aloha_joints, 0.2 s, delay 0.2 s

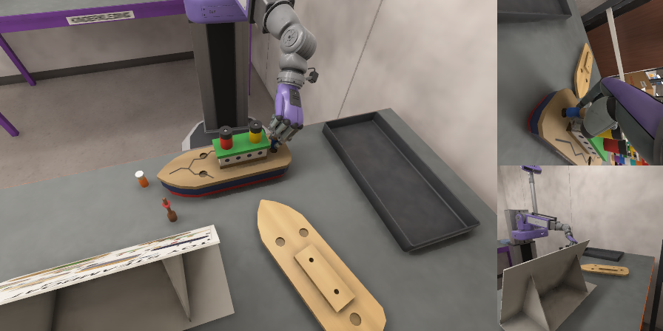R joints -15 78 39 -38 -47 17, 662 71 100, 6 -46 -88, 99 13 0, 1, tips 15 33 122, 16 64 122, 7 33 76, -8 29 70, -17 31 61. Torso joints 709. Base. Camera 1102 -80 574, -61 11 -79, 17 99 1
[-0.269, 1.367, 0.039, -0.662, -0.824, 0.292, 0.01, 0.015, 0.033, 0.122, 0.016, 0.064, 0.122, 0.007, 0.033, 0.076, -0.008, 0.029, 0.070, -0.017, 0.031, 0.061, 0.709, 0.000, 0.000, 0.000]

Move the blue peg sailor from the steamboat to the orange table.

[-0.387, 1.375, 0.050, -0.711, -0.904, 0.403, 0.00, 0.016, 0.038, 0.120, 0.017, 0.059, 0.121, 0.006, 0.033, 0.076, -0.009, 0.030, 0.068, -0.017, 0.031, 0.061, 0.709, 0.000, 0.000, 0.000]
